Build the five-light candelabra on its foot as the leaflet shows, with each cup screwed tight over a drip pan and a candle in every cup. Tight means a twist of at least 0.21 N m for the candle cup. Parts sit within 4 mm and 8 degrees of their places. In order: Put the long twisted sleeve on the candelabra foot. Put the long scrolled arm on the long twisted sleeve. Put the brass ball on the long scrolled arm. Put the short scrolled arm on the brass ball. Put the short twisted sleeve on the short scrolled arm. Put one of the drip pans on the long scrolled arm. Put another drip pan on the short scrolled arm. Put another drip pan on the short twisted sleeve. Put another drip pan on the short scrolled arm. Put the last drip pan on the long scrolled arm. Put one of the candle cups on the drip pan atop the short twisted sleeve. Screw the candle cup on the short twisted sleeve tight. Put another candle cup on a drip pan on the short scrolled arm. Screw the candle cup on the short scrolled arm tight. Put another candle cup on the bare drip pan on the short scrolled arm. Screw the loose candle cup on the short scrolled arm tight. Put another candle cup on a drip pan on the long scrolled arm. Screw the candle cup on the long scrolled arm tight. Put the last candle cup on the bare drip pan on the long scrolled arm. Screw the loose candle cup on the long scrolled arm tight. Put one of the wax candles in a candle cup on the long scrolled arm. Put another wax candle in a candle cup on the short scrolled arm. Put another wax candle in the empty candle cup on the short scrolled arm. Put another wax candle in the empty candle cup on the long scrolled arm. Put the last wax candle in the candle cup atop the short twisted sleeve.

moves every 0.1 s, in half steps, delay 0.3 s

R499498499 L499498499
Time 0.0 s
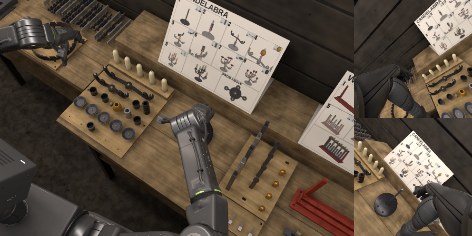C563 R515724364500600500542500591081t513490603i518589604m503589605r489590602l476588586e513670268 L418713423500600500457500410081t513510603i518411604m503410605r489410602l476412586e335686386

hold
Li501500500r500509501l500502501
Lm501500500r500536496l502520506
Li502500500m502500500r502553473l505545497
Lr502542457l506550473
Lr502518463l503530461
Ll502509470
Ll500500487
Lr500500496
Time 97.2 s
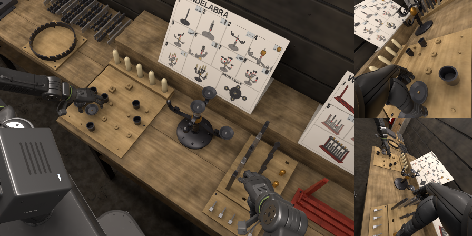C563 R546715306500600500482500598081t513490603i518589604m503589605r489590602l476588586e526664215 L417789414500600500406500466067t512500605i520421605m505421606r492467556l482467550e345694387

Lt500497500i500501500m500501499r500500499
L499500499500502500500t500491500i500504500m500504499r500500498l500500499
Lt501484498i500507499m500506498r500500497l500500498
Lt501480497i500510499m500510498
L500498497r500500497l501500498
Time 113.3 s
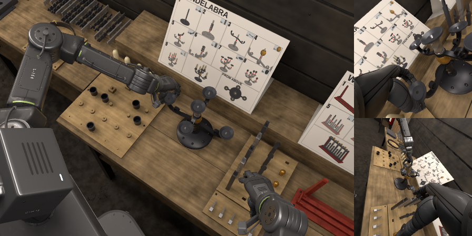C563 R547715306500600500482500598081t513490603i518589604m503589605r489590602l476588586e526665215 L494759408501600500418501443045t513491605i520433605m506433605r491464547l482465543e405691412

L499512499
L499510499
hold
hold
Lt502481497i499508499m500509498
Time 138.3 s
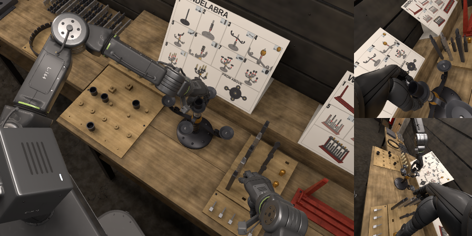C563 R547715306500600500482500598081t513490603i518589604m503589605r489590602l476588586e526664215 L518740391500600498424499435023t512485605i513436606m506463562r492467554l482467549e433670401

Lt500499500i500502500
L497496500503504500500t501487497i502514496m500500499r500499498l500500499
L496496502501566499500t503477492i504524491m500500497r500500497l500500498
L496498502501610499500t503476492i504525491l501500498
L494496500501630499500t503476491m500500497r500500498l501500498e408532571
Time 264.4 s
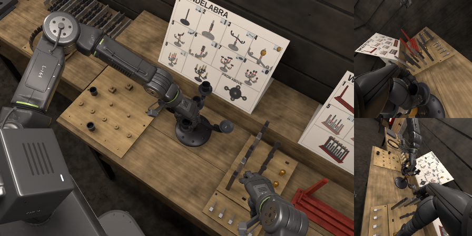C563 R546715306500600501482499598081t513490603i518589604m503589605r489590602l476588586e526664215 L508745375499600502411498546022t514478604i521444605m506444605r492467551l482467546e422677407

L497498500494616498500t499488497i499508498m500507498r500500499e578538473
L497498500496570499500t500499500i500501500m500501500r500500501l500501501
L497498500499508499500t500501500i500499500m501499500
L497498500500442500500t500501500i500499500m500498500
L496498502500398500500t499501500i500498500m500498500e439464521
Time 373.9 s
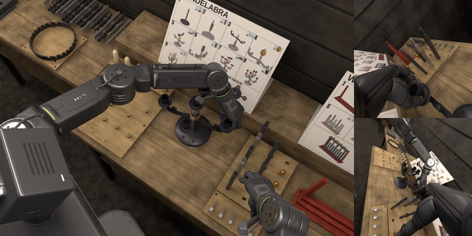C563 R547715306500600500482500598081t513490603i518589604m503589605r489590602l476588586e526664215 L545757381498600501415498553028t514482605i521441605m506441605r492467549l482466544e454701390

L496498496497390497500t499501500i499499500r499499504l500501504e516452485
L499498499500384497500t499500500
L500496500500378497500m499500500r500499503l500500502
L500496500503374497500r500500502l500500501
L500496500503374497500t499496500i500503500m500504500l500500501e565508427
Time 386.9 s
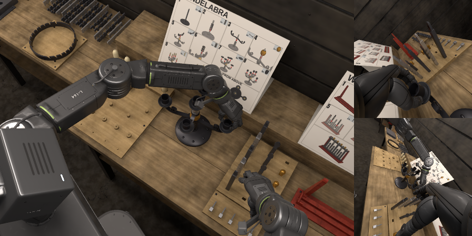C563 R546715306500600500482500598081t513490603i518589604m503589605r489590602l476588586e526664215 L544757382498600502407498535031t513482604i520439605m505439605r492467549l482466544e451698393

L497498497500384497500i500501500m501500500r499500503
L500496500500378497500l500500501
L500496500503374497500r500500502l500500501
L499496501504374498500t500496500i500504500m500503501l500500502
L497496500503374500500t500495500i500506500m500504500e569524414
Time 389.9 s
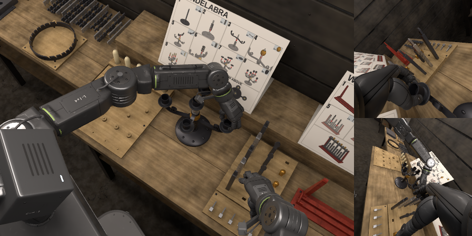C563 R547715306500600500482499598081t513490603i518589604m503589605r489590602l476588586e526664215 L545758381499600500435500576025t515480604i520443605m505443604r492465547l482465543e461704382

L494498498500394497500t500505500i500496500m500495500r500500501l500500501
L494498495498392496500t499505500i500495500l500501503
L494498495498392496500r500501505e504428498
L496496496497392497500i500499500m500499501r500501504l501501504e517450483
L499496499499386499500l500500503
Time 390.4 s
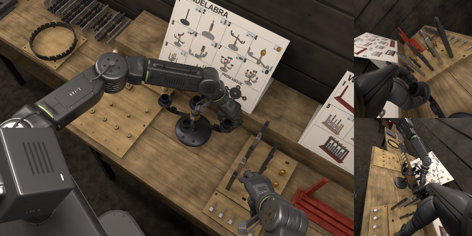C563 R546715306500600500482500598081t513490603i518589604m503589605r489590602l476588586e526664215 L544758382499600501402498521035t514484604i520437605m505437605r492465548l482466544e451693393

L500496500500380497500i500501500r500500502e541494459
L500496500503376497500t500499500l500500501
L500496500503374497500t500497501i500503500m500503500r500500503l501501502
L499496499503374500500t500495501i500505500m500506500
L496498499501380501500i500505500
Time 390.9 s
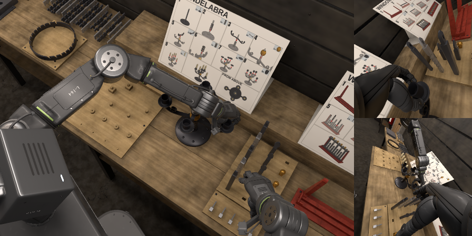C563 R547715306500600500482500598081t513490603i518589604m503589605r489590602l476588586e526664215 L544758381499600499415499448037t513486604i520436605m505436605r492466553l482466548e457686387

L493500496501416501500t500494500i500505500m500506500
L493500496501464501500t500498500i500501500m500501500
L494500498500530500500t501490497i499503499m500503498l500500499e485506526
L494500500500580500500t502480493i499509497m499510495r500500498l500500498
L494498500500612500500t503470488i498515495m499515493
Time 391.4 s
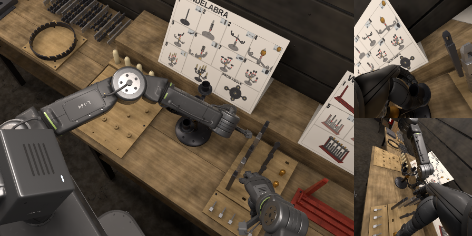C563 R547715306499600500482499598081t513490603i518589604m503589605r489590602l476588586e526664215 L545757381500600500479500402026t513481605i520442605m505443606r492466555l482467550e468692374

Re502500504 L496498502500624500500t502470488i498515495r500500497l501500498e435490576
L497498500499626501500i498516495m500515494l501500498
L497498500497626500500r500500498
L496498499499624499500t501471488r500500498l500500498
L494498500497620497500t501472489i498514496m500514495r500500498
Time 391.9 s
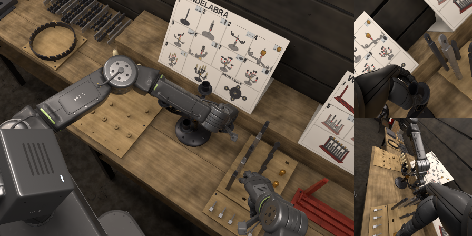C563 R547715306500600500482499598081t513490603i518589604m503589605r489590602l476588586e526664215 L544758381500600500424500435022t514478604i520443605m504444604r492466553l483467547e456690388

L496498502497616497500t501473490r500500498l500500498
L496498502497616497500t501474490r500500498
L496498502497610497500t501476491i498513496m500514495r500499498l500499499
L497498500497604497500t500477492i498512496m499513495l500499499
L497498500497594497500t500481494i498510497m499510496
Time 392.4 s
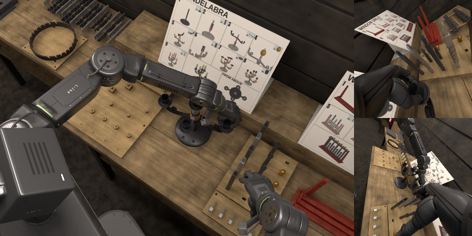C563 R547715306500600500482499598081t513490603i518589604m503589605r489590602l476588586e526664215 L544758381498600501404498529022t513478604i521443605m505443605r492467549l482467544e450699393

L496498499497566497500t500492498i499504499m500504499
L494498498499528499500t499500500i500499500m501499500r500501501l500501501e535496464
L496498499500480500500t499501500m501498500
L494498500500438500500t499501500i500498500m500498500
L493498499499408499500t499501500i500498500m500497500e436466572
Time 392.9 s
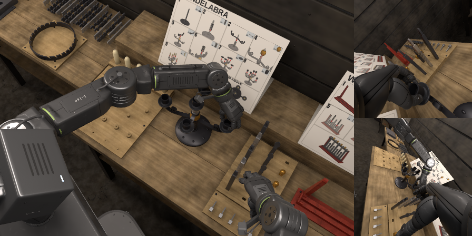C563 R547715306500600500482499598081t513490603i518589604m503589605r489590602l476588586e526664215 L545758381500600500436500577023t514479604i521443605m505443605r492466548l482466544e461704382

L493498496499394499500t499504500i500496500m500496500
L494498495497390497500t499505500i499494500m500496500r500500503l500500502
L496498496497390497500i499496500l500500503
L496498496497390497500i499499500l501501502e513446488
L497498497500386497500i500501500r500500502l501501502
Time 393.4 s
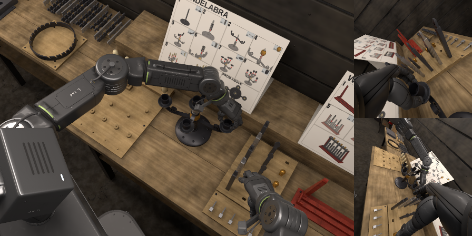C563 R546715306500600500482500598081t513490603i518589604m503589605r489590602l476588586e526664215 L544758382499600501405498533032t513483605i521438605m506438605r492467549l482467545e451695393

L499496499500380497500l500500501
L500496500503374497500r500500502l500500501
L499496501501372499500t500497500i500502500m500502500r499499503l500499502e565506430
L500496500503372500500t500495500i500505500m500505500
L499496499503378500500t500495500i500505500m500505500
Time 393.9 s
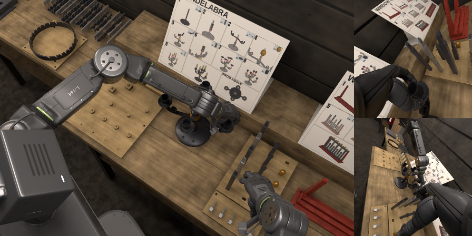C563 R547715306500600500482500598081t513490603i518589604m503589605r489590602l476588586e526665215 L544758381499600499413499450037t513485605i520436605m505437605r492467553l482468548e456687388

L496498496501412501500t500495500i500505500m500505500
L493498496501452501500t500498500i500501500m500501500
Lt501488497i499504499m500505498r500500498l500500499
Lt502477492i498510497m499511495l500500498
Lt503471488i498514495m499514494r500500497
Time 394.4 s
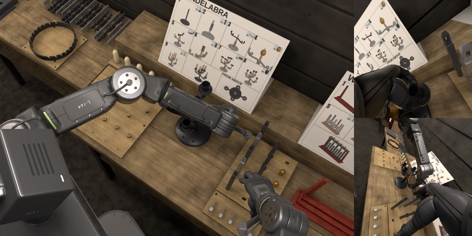C563 R547715306499600500482499598081t513490603i518589604m503589605r489590602l476588586e526664215 L545757381500600500481500402026t513481605i520442605m505442606r491466556l482467550e468691373

L496500499500504500500i498514495l501500498
L496498502500538500500t503471488i498516495m500515494r500500498l501499498e486482525
L496498502500580500500r500500498
L495498503499610501500r500500498l500500498e444466576
L496500502497622500500r500500498l500500498
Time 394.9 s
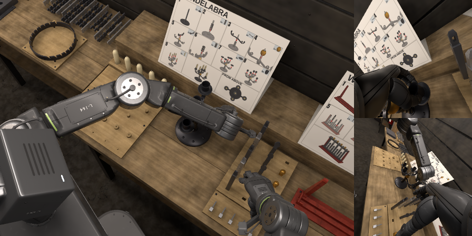C563 R547715306499600500482499598081t513490603i518589604m503589605r489590602l476588586e526664215 L545758381500600501481501402022t513477604i520443605m505443604r491466553l482467547e467691374

L494500500497626500500
L496500499499626499500t501472489m499514495r500499498l500500498e445506559
L496500499499622499500
L496498499499618499500
L496498502499614499500t502474490i499515496r500499498l500499499
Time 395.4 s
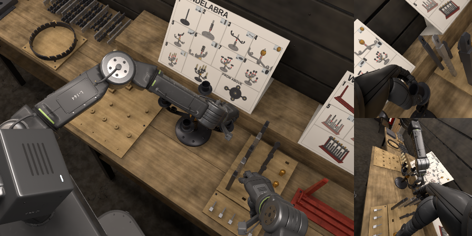C563 R547715306499600500482499598081t513490603i518589604m503589605r489590602l476588586e526664215 L544758381499600500410499457022t514478604i520443605m505443605r492466550l482466544e455687389

L496498502497612497500
L496500502497608497500t502475491i498514496m500514495r500499499
L497500500497604497500t501476491i498512496m500513495
L497500500497600497500t500479493i498511497m500511496
L496500499496574499500t500490498i499505499m500505499
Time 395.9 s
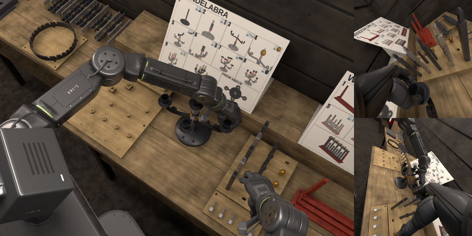C563 R547715306500600500482499598081t513490603i518589604m503589605r489590602l476588586e526664215 L544757381499600501408498540022t513478604i521443605m505443605r492465547l482465543e451698393

L496500499496536499500t499500500i500500501m500499500
L497500500500482500500t499500500i500499500m500499500e488490516
L496500502501434501500t500501500i500498500m500498500
L493500499500404500500t500501499i500498499m500497500
L493498496499394499500t500503500i500496500m500496500e456434549
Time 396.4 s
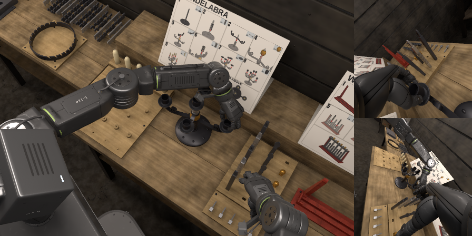C563 R547715306499600500482499598081t513490603i518589604m503589605r489590602l476588586e526664215 L545757381500600500433500574026t514480605i521442606m505442605r492464547l482465543e460704383

L494498495498394496500t500505500i500495500m500496500r500502502l500500502
L496498496498394496500i499496500m500497500r500502505l500501503e503418497
L496498496497396497500t499502500i499499500r500501505l501502505
L497498497499390499500r500500503l500501503e531464468
L497496500501382499500r500500502l500500503e539494462
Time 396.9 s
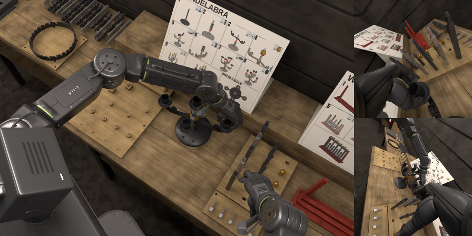C563 R546715306500600500482500598081t513490603i518589604m503589605r489590602l476588586e526664215 L544758381499600501401499516034t513484604i521436605m505438605r492466549l481465544e452689393

L499496501501376499500r500500502
L499496501503374497500t500498500i500502500m500502500r500500503l501500502
L500496500503374500500t500495500i500505500m500505500r500500502
L499498499503376500500i500505500
L496498496501408501500t500495500i500506500m500505500
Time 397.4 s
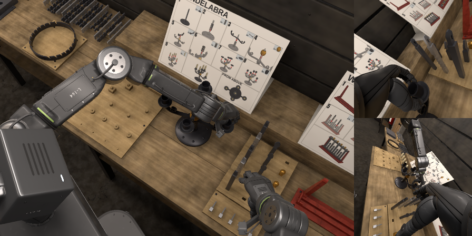C563 R547715306500600500482500598081t513490603i518589604m503589605r489590602l476588586e526664215 L544758381500600499424499435036t512485604i520436605m505437605r492466554l482467549e459686385

L493500496501454501500t501501500i500505500m500505500
L493500499501518501500t501493499i500503499m500502499e490512518
L494500500500572500500t502481494i499508497m500508496r500500498l500500498
L494498500499606501500t503471489i498513495m500513494
L494498500499622501500t502470488i498514495r500500497e435492579
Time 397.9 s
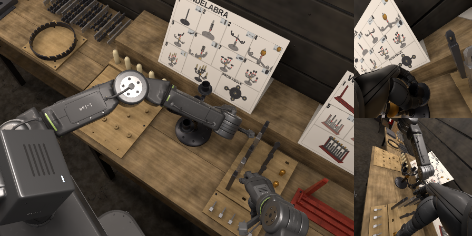C563 R547715306499600500482499598081t513490603i518589604m503589605r489590602l476588586e526664215 L545758381500600500479500402026t512482605i520443606m505443606r492466555l482467550e467691374

L494498500499626499500t502470488i498516495m499514494l501500498
L494498500499628499500m499515494r500500498e441500557
L494498500499624499500t501471488r500500498l500500498
L496498502499618499500t501473490i497515495m500514495r500500498l500500498
L496498502497612497500t501475491r500500498
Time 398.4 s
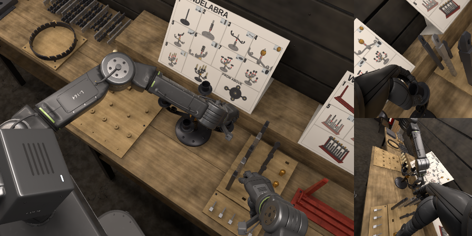C563 R547715306499600500482499598081t513490603i518589604m503589605r489590602l476588586e526664215 L544758381499600500415499448022t514478604i521444605m504444604r492466552l483467547e454690390

L497498503497612497500t501476491i497514496m501513495r500500498l500500498
L497498503497610497500t501477492m501512495r500499498
L497498503497604497500t500478492i498513496l500499499
L497500500497596497500m500511496l500499499
L496498499497576497500t499488497i499507498m500506498
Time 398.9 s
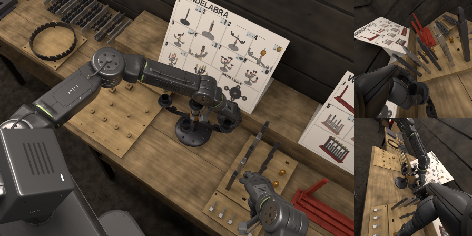C563 R547715306500600500482499598081t513490603i518589604m503589605r489590602l476588586e526664215 L544758381498600501408498540022t514478604i520443605m505443605r492466549l482467544e451700392

Lt499499500i500501500m500501500l500501500
L496498499499500499500t500501500i500499500m500499500e506494500
L496498502500454500500t500501500i500498500m500498500
L494498500500422500500t499501500i500498500m500497500
L491498498499402499500t499502500i500498500m500497500
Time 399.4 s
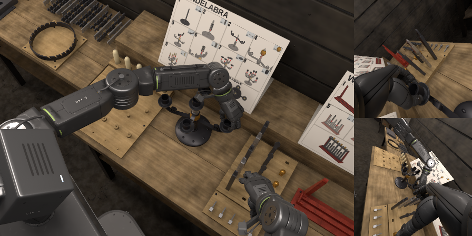C563 R547715306500600500482499598081t513490603i518589604m503589605r489590602l476588586e526664215 L545758381500600500437500577025t515480605i520443605m505443605r492466548l482466543e461704382

L493498496499392499500t499505500i500495500m500495500r500501502l500500502
Re503500505 L496498496497390497500t499504500i499494500r500502503e491416513
L497498495497390497500i500497500r500500505l501500505e509428492
L497498497497388497500t499501500i500501500r500500503
L497498497500382497500t499500500r500500502
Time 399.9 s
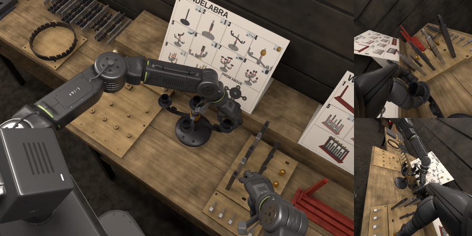C563 R546715306500600500482500598081t513490603i518589604m503589605r489590602l476588586e526664215 L544758381499600501401498516035t514485605i520436606m505437605r492467550l482467545e451694393

L499496501501378499500i500501500r500500502
L500496500503374497500l500500501
L500494500503372500500t500495500i500506500m500505500r500499502l500500501
L499496499503372500500
L494498498501392501500t500495500i500506500m500505500
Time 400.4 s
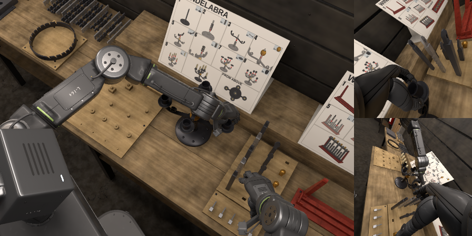C563 R547715306500600500482500598081t513490603i518589604m503589605r489590602l476588586e526664215 L544758381499600499419499442036t513485605i520437606m505436605r492467554l482467549e458687386

L493498496501432501500t500499500i500501500
Lt501492498i500503499m500502499r499500499
L493500499t502481494i499509497m500507497r499500497l500500498
Lt503471489i498515495m500512495
Lt503471489i498516495m500513495
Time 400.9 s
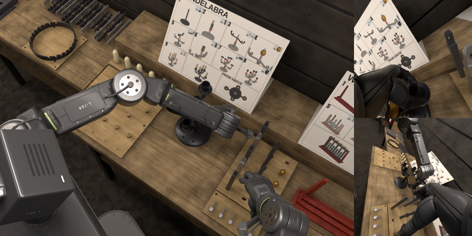C563 R547715306499600500482499598081t513490603i518589604m503589605r489590602l476588586e526664215 L545758381500600500481500402027t513481605i520442606m505442605r492466556l482467550e468692373

Re502500504 L497498500500518500500t503471488i497517494m500514494r500500498l501500498e494492510
L497500500500558500500m500514495r500500498
L496500502499596499500r500500498l501500498e450470571
L496500502497618500500t502472489i498516495r500500498l500500498
L494500500497626500500t502473489m499513495r500500498
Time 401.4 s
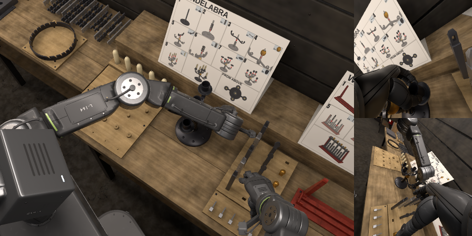C563 R547715306499600500482499598081t513490603i518589604m503589605r489590602l476588586e526664215 L545758381500600500477500403022t513478604i520444605m505443604r491466552l482467547e466691375

L496500499499628499500t502474490i498515495m499512495r500499498l500500498e440498565
L496500499499626499500t502475491i497514496r500499498l500499498
L494500500499620499500t502476492m500511496
L494500500499614499500t502477492i498514496r500499499
L496498502498610496500r500499499l500499499
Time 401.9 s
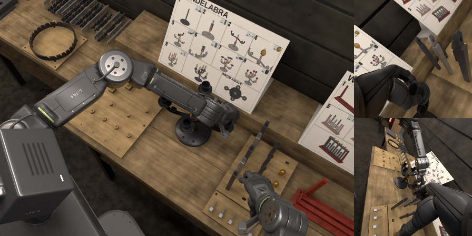C563 R547715306499600500482499598081t513490603i518589604m503589605r489590602l476588586e526664215 L544758381499600500410499457022t513478604i521444605m505443605r492466549l482467544e454687391

L496500502497610497500t501479493i498514496m500511496
L496500502497606497500i498513496r500499499
L497500500497600497500t501479493m500510496
L497500500497588497500t501484495i498509497m500507497
L496500499496558499500t500495499i499503499m500502499
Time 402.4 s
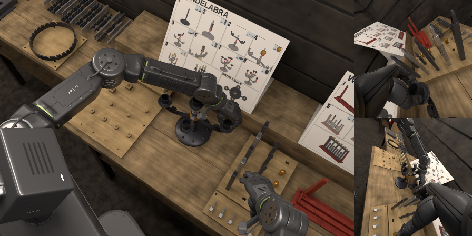C563 R547715306500600500482499598081t513490603i518589604m503589605r489590602l476588586e526664215 L545758381499600501412498547022t513478604i521443605m505443605r492464547l482465542e452700392

L496500499497518500500t499500500i500499500m500499500r500501500
L494500500501468501500t499501500i500499500m500499500e471488536
L494498500501428501500t499501500i500498500m500498500
L493498499500404500500t499501500i500498500m500497500
L493498496497394497500t499505500i500495500m500494500r500500501l500500501e456432547
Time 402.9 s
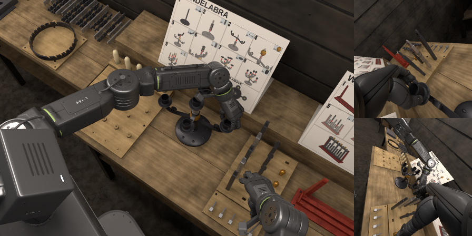C563 R547715306499600500482499598081t513490603i518589604m503589605r489590602l476588586e526664215 L545758381499600500434500575025t514480604i521442605m505442605r492465547l482465542e459704384

L494498495498392496500i499495500r500499504l500501503
L496498496498394496500i499497500m500498501r500501504l501502505
L496498496499394499500t500501500l500501503e523442477
L497498500499390499500r500502503
L499496501501382499500i500501500r500501503l500500501e537506464
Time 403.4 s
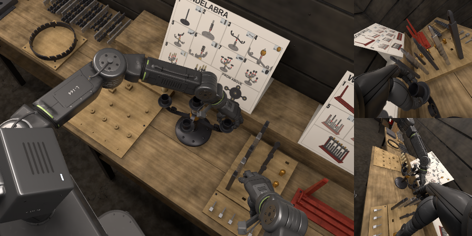C563 R547715306500600500482500598081t513490603i518589604m503589605r489590602l476588586e526664215 L544758381499600500400499504037t513485604i520436605m505436605r492465550l482466545e452689393

L499496501503376497500
L500496500501374499500t500497500i500503500m500503500r500500503l501501503
L499498499503374500500t500495500i500506500m500506500e567524415
L497498497501380501500t500495500
L496498496501414501500t500499500i500505500m500505500
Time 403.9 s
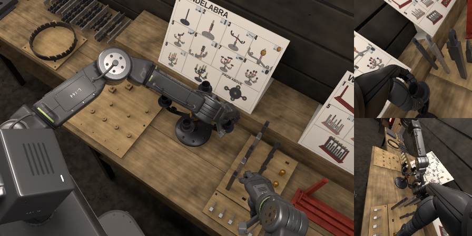C563 R547715306500600500482500598081t513490603i518589604m503589605r489590602l476588586e526664215 L544758381500600499426499433036t513485604i520437605m505437606r492467554l482467548e460687384

Lt501493498i499503499m500503498r500499499
L493500499t502482495i499507498m500507497r500500498l500499498
Lt503472490i498512496m499513494r500500497l500500498
Lt502475491l501500498
Lt502473489i498513495m499514494r500500498l501500498
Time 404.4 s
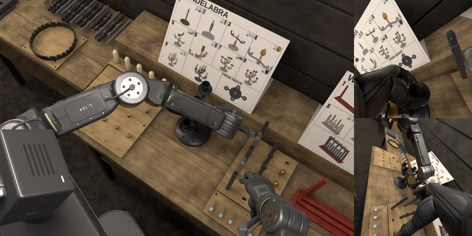C563 R547715306499600500482499598081t513490603i518589604m503589605r489590602l476588586e526664215 L545758381500600500482500402025t513480604i520443605m505442605r492466555l482467550e468691372

Lr500500498e501512501
L494500500500508500500t502471489i498516495m500516494r500500498l500500498
Re503504503 L493500502500538500500r500500498l500500498e477510538
L495498503500574500500
L493500502500598500500t502471488r500500498l500499498
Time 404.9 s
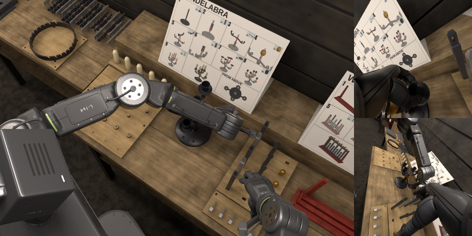C563 R547715306499600500482499598081t513490603i518589604m503589605r489590602l476588586e526664215 L545758381500600500482500402022t513478604i520444605m504443605r492467552l483467546e468692373

L494500500499606499500
Re502500504 L494500500497608500500e444494563
L494500500497610500500t501470488r499499499l500499499
L494500500499610499500
L494500500499608499500
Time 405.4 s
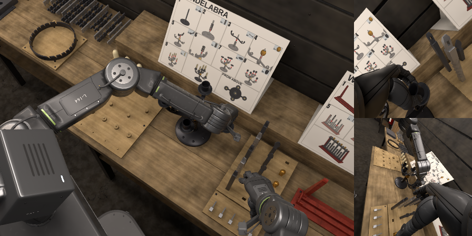C563 R547715306499600500482499598081t513490603i518589604m503589605r489590602l476588586e526665215 L545758381500600500425500434022t514478604i520445605m505444605r492467549l482466543e457691387

L495500503500592497500
L495500503500574497500t501471488r500499499
L496500502499560499500
L497500503499554499500
L496500502499554499500
